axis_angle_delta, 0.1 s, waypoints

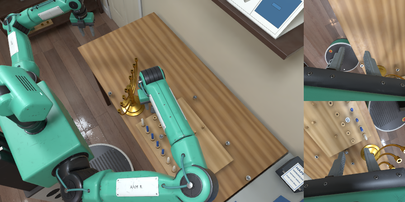R 464 -122 304, 0 1 -100, -93 37 1, 43. L 445 451 284, 0 0 -100, 80 -60 0, 44. Base. Camera 226 -487 1146, 26 40 -88, 81 -58 -3

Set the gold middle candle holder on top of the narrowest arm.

right position: 0.1 -5.0 -1.0; rotation: -0.10 0.00 1.00 7.5; gripper: 4.3
left position: 0.0 0.0 0.0; rotation: -0.30 -0.32 -0.90 0.5
base: 0.0 0.0 0.0
